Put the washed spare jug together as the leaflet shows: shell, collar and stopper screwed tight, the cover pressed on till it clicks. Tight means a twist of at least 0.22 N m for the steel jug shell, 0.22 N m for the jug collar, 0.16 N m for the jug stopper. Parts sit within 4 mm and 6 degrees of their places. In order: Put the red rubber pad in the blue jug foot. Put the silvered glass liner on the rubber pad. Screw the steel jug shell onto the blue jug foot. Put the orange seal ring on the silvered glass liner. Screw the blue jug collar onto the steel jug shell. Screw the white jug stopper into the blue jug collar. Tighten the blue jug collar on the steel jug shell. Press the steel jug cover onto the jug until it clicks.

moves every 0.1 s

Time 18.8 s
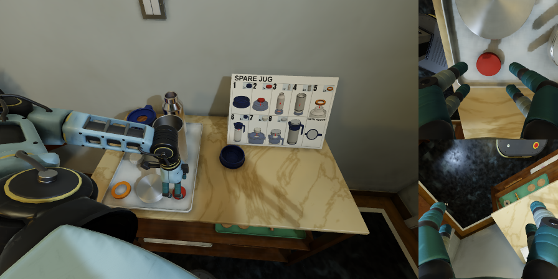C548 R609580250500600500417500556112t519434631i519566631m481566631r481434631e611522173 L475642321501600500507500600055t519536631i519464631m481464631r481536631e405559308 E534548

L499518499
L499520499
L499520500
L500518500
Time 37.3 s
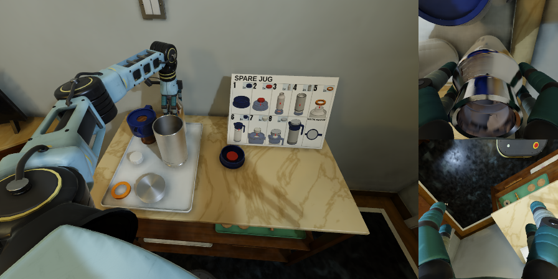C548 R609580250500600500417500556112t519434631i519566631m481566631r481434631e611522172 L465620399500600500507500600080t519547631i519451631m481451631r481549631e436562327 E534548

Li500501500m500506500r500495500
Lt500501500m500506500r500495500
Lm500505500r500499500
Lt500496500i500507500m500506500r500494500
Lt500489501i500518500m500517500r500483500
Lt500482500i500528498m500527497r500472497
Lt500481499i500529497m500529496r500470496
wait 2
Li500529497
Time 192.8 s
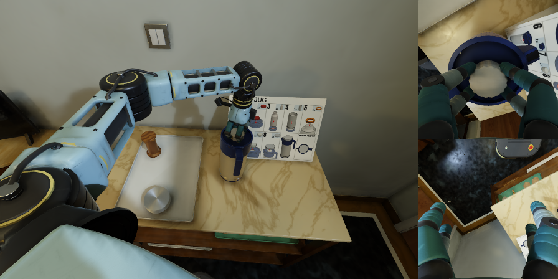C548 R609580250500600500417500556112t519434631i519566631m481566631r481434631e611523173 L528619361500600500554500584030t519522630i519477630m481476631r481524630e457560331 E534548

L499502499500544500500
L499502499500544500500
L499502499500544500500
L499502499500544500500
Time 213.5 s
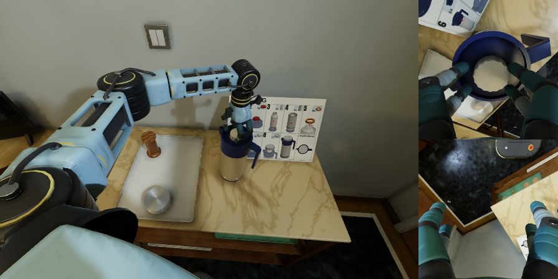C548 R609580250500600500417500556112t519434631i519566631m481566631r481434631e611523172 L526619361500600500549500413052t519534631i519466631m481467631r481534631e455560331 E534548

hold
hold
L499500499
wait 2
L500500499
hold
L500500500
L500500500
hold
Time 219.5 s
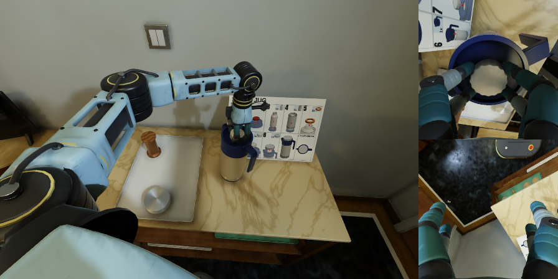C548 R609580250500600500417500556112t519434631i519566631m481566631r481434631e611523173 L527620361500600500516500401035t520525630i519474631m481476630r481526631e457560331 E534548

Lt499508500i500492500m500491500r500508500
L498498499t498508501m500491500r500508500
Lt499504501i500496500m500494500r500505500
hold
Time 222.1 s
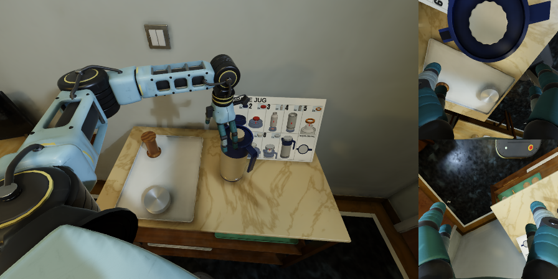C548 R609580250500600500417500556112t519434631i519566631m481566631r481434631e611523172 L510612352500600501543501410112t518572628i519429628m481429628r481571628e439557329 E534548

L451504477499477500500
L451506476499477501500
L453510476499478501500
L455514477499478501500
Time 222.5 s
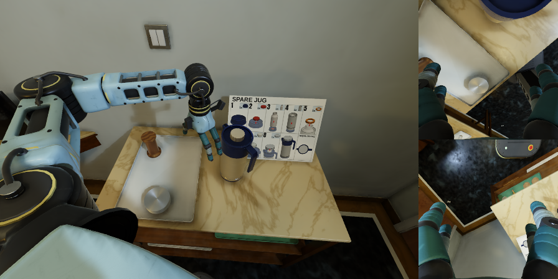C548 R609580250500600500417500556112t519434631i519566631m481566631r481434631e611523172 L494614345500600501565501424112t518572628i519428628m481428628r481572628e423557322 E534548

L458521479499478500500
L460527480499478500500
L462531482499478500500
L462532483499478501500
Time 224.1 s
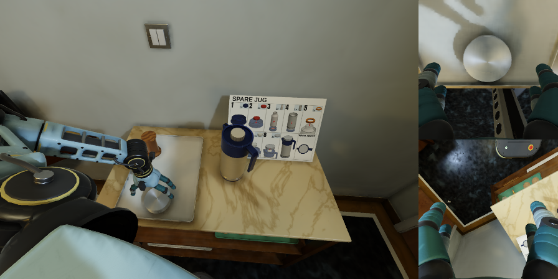C548 R610580250500600500417500556112t519434631i519566631m481566631r481434631e612522173 L450660324500600499600500493112t518572628i519428628m481428628r481572628e399554299 E534548

L498529498
L499521499
L499512499
L499505499
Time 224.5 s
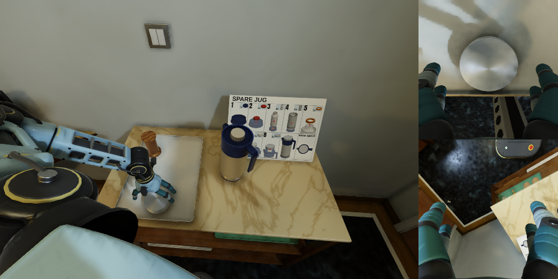C548 R609580250500600500417500556112t519434631i519566631m481566631r481434631e611522173 L450667324500600499600500493112t518572628i519428628m481428628r481572628e401557303 E534548

hold
hold
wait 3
L501500500
hold
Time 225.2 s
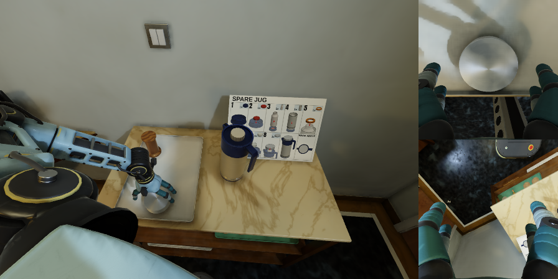C548 R609580250500600500417500556112t519434631i519566631m481566631r481434631e611522173 L450668324500600500600500493112t518572628i519428628m481428628r481572628e401558303 E534548

hold
hold
L500502499t500495503i500504503m500504503r500495503
L500505499i500510503m500510503r500491503
L500510499t500495503i500507503m500509503r500493503
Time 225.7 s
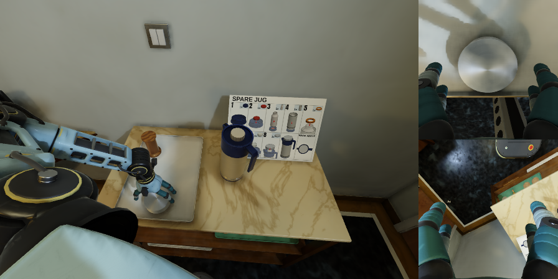C548 R609580250500600500417500556112t519434631i519566631m481566631r481434631e611522173 L450668324500600500600500493112t518569630i519432630m481432629r481568630e402558304 E534548

L500513499t500494501m500503501r500497501
L500516499t500496501i500506502m500505502r500494502
L499516500t500491503i500515504m500515504r500485504
L499514500t500498500i500504501m500505501r500495501
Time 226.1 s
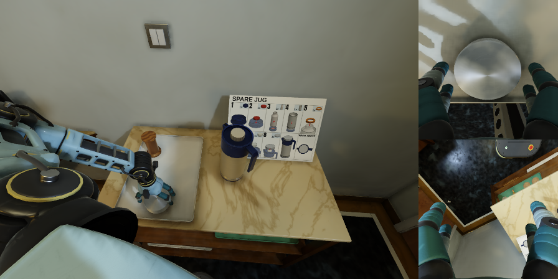C548 R609580250500600500417500556112t519434631i519566631m481566631r481434631e611522173 L450673324500600499600500493105t518562632i519440632m481440632r481560632e404561306 E534548

L499511500t500493501i500511502m500512502r500489502
L500506499t500501499i500499499m500499499r500501499
L500503499t500503499i500494498m500493498r500507498
Li500491497m500491497r500508497
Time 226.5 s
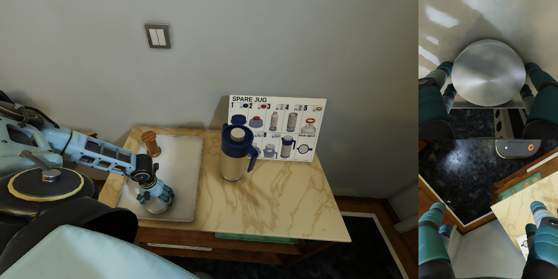C548 R609580250500600500417500556112t519434631i519566631m481566631r481434631e611522173 L450676324500600500600500493100t518560632i519443633m481443632r481557633e405562307 E534548

Li500493498m500493498r500506498
Li500497499m500497499r500502499
Li500500501
Lt500496499i500506500m500506500r500494500
hold
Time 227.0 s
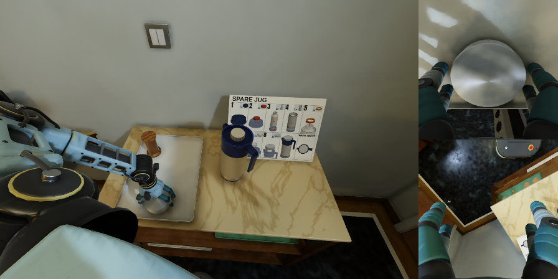C548 R609580250500600500417500556112t519434631i519566631m481566631r481434631e611522173 L450676324500600500600500493106t518561631i519438631m481438631r481561631e405562307 E534548

Lt500496500m500506501r500494501
Lt500495500i500505500m500506500r500494500
Lt500494500i500505500m500506500r500495500
Li500505500r500495500
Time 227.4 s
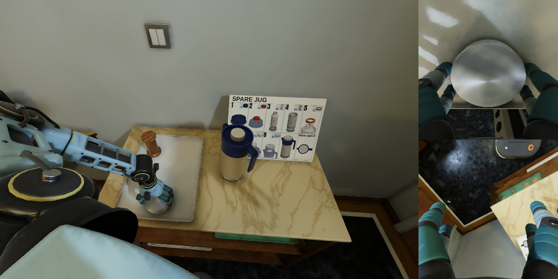C548 R609580250500600500417500556112t519434631i519566631m481566631r481434631e611522173 L450676324500600500600500493094t518555631i519444631m481445631r481554631e405562307 E534548

Lt500495501i500508501m500508501r500492501
Lt500484502i500525502m500526502r500475502
Lt500473501i500541498m500542498r500459498
Lt500470499i500546495m500546495r500455495
Li500545495
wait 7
L499493499
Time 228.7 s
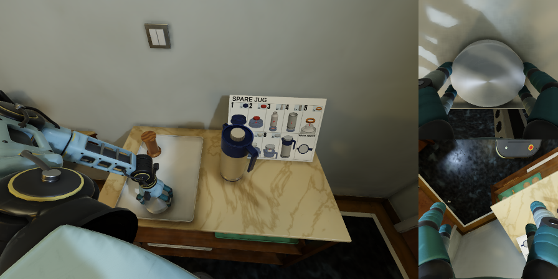C548 R609580250500600500417500556112t519434631i519566631m481566631r481434631e611522173 L450676324500600500600500493089t519552631i519447631m481447631r481552632e405562307 E534548

L499486499
L499477499
L500469499
L500461500
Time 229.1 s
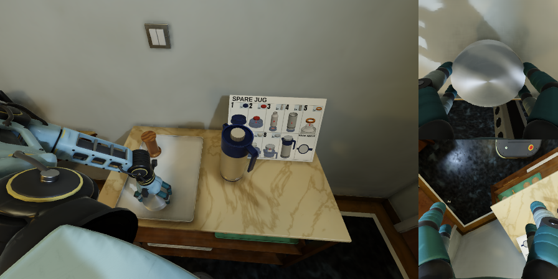C548 R609580250500600500417500556112t519434631i519566631m481566631r481434631e611522173 L450669324500600500600500493089t519552631i519447631m481447631r481552632e402559304 E534548

L502455501
L507452502
L513451504
L520453508
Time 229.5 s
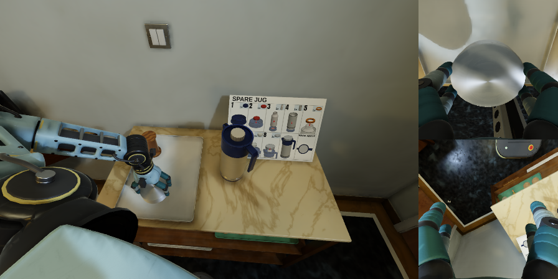C548 R610580250500600500417500556112t519434631i519566631m481566631r481434631e611522173 L453653325500600500600500493089t519552631i519447631m481447631r481552632e398552298 E534548

L526456512
L530459513
L532461513
L533461513
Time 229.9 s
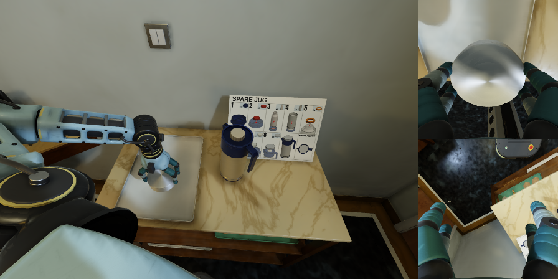C548 R610580250500600500417500556112t519434631i519566631m481566631r481434631e611522173 L462639330500600500600500493089t519552631i519447631m481447631r481552632e399552299 E534548

L533461513
L532461513
L532460513
L531461514e518504523
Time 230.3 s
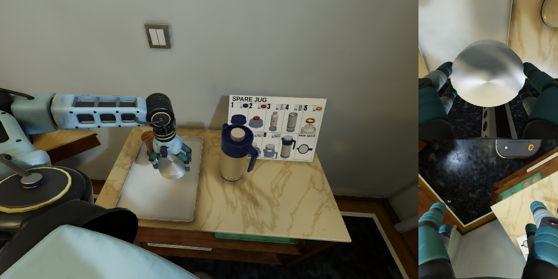C548 R609580250500600500417500556112t519434631i519566631m481566631r481434631e611522173 L473626335500600500600500493089t519552631i519447631m481447631r481552632e403555305 E534548

L531461515e522501525
L531462515e524498526
L532463515
L534465515
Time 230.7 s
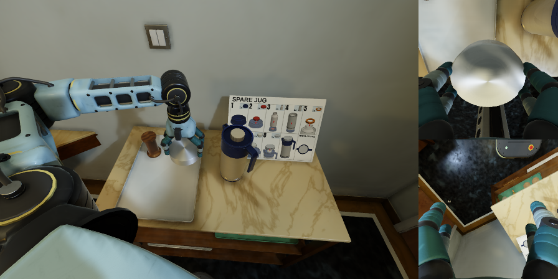C548 R609580250500600500417500556112t519434631i519566631m481566631r481434631e611523173 L484613340500600500600500493089t519552631i519447631m481447631r481552632e410555313 E534548

L537468515
L541476517
L544484519
L547492521
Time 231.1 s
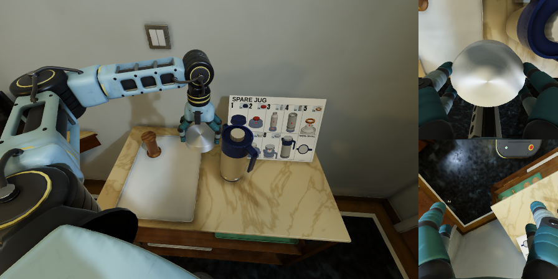C548 R609580250500600500417500556112t519434631i519566631m481566631r481434631e611523173 L498606347500600499600500493089t519552631i519447631m481447631r481552632e423555322 E534548

L548497521
L547499520
L547499520
L548500521
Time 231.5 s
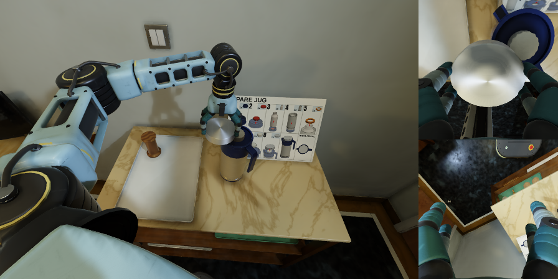C548 R609580250500600500417500556112t519434631i519566631m481566631r481434631e611523172 L514605354499600499600501493089t519552631i519447631m481447631r481552632e439556329 E534548

L547502521
L540508518
L530513513
L517516508
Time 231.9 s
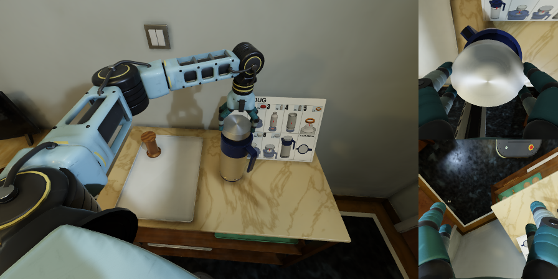C548 R609580250500600500417500556112t519434631i519566631m481566631r481434631e611523172 L527608360499600499600501493089t519552631i519447631m481447631r481552632e455556331 E534548

L507516503
L501512501
hold
hold
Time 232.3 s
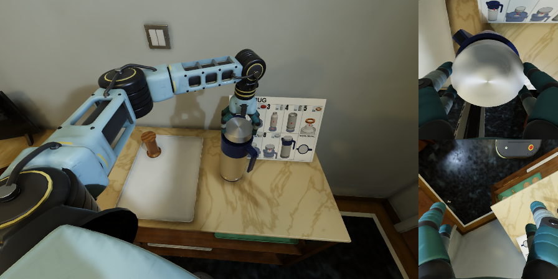C548 R609580249500600500417500556112t519434631i519566631m481566631r481434631e611523172 L528612361500600499600500493089t519552631i519447631m481447631r481552632e457558331 E534548

hold
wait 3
L498499499i501545495m501545495r501457494
L497499499i501545495m501545495r501457494
Li501545495m501545495r501457494
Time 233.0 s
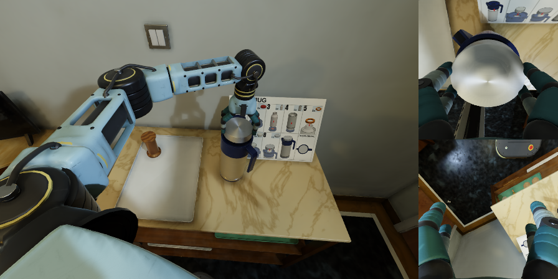C548 R609580250500600500417500556112t519434631i519566631m481566631r481434631e611523172 L528612361500600500600500493089t519552631i519447631m481447631r481552632e457558331 E534548

Li501545495m501545495r501457495
Li501545495m501545495r501457495
Li501545495m501545495r501457495
Li501545495m501545495r501457495
Li501545495m501545495r501457495
L500501499i501545495m501545495r501457495
L501503499i501545495m501545495r501457495
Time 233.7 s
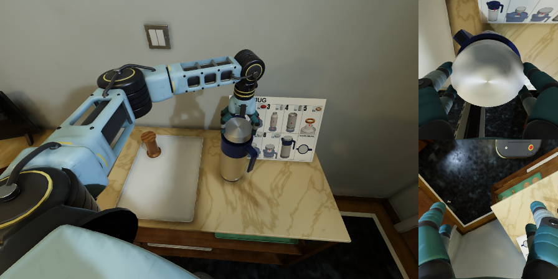C548 R609580250500600500417500556112t519434631i519566631m481566631r481434631e611523172 L528612361500600500600500493089t519552631i519447631m481447631r481552632e457558331 E534548

L500505499i501545495m501545495r501457495
L500506499i501545495m501545495r501457495
L499506499i501545495m501545495r501457495
L499506499i502545495m501545495r502457495
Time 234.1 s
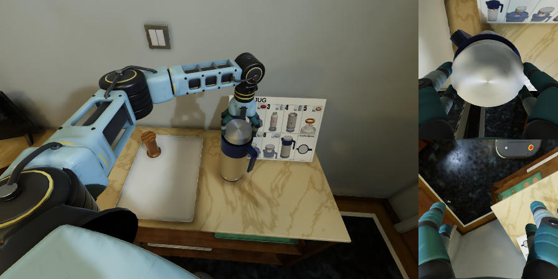C548 R609580250500600500417500556112t519434631i519566631m481566631r481434631e611523172 L528614361500600500600500493089t519552631i519447631m481447631r481552632e457559331 E534548

L499505500i502545495m502545495r502457495
L498505500i502545495m502545495r502457495
L499505499i502545495m502545495r502457495
L499505499i502545495m502545495r502457495
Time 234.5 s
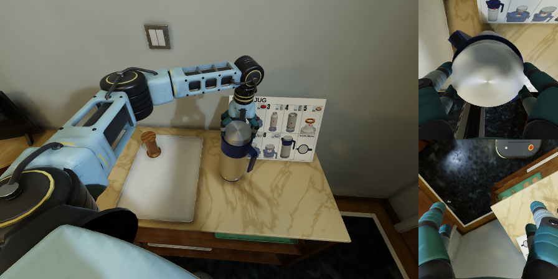C548 R609580250500600500417500556112t519434631i519566631m481566631r481434631e611523172 L528616361500600500600500493089t519552631i519447631m481447631r481552632e457560331 E534548

L499505499i502545495m502545495r502457495
L499504499i502545495m502545495r502457495
Li502545495m502545495r502457495
Li502545495m502545495r502457495
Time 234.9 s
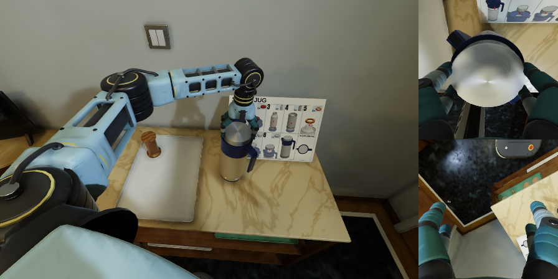C548 R609580250500600500417500556112t519434631i519566631m481566631r481434631e611523173 L528617361500600500600500493089t519552631i519447631m481447631r481552632e457560331 E534548

Li502545495m502545495r502457495
Li502545495m502545495r502457495
Li502545495m502545495r502457495
Li502545495m502545495r502457495
L499501499i502545495m502545495r502457495
L499503499i502545495m502545495r502457495
L499504499i502545495m502545495r502457495
L500506500i502545495m502545495r502457495
L500507500i502545495m502545495r502457495
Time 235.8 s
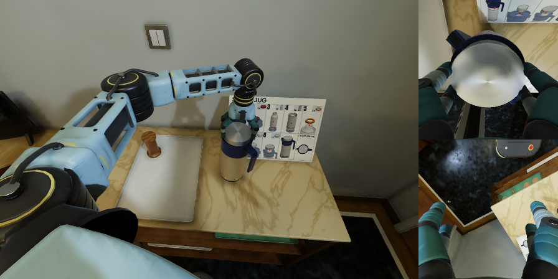C548 R609580250500600500417500556112t519434631i519566631m481566631r481434631e611523173 L528618361500600500600500493089t519552631i519447631m481447631r481552632e457561331 E534548

L499508500i502545495m502545495r502457495
L499509500i502545495m502545495r502457495
L499510500i502545495m502545495r502457495
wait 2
L500512500
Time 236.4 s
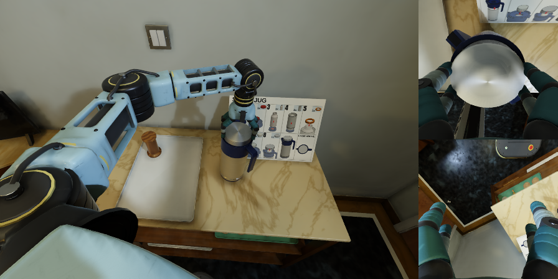C548 R610580250500600500417500556112t519434631i519566631m481566631r481434631e611523174 L529618362500600500600500493089t519552631i519447631m481447631r481552632e458561332 E534548

L500513500
L500514500
L499515500
hold
L499514500
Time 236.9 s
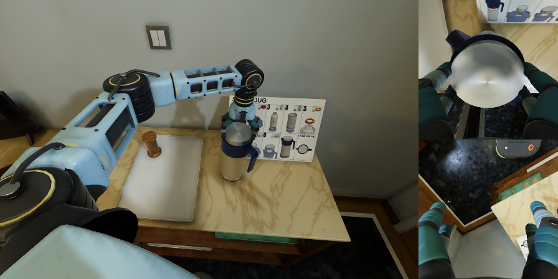C548 R610580250500600500417500556112t519434631i519566631m481566631r481434631e612523174 L529618362500600500600500493089t519552631i519446631m481447631r481551631e459561332 E534548

L500511500
L499507501
L499503501
L499498500
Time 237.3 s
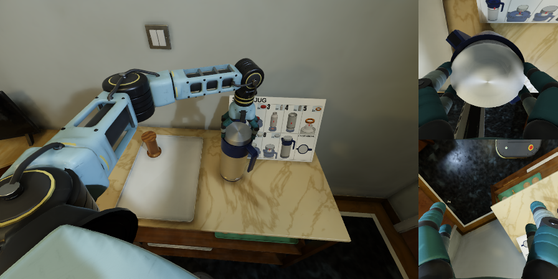C548 R610580250500600500417500556112t519434631i519566631m481566631r481434631e611523173 L529617361500600500600500493089t519552631i519446631m481447631r481551632e458561331 E534548

L499496499
L499494499
L499492499
L499491499
